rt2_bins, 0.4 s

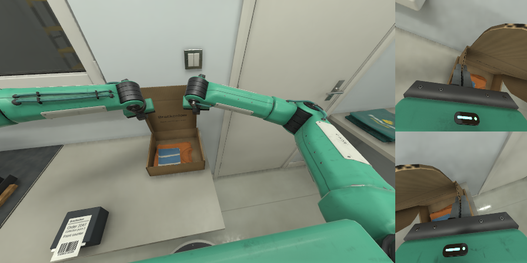R 676 -89 275, 60 -8 -79, -18 -98 -3, 3. L 673 159 274, 60 8 -80, 19 -98 4, 3. Base. Camera 138 -12 645, 72 -11 -69, -15 -99 0

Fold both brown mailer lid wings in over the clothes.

0 110 127 119 126 103 136 245 110 130 118 131 104 120 245 128 128 128
